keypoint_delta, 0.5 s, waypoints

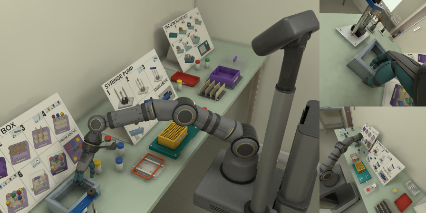R -277 921 878, 0 100 0, -55 0 -83, 38, tips 13 14 104, 17 65 105, 4 65 105. Base. Camera 974, 0 56 83, 100 1 0

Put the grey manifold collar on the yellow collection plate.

R501504500494500493504500507t500505500i500495500m500495500 B500500500
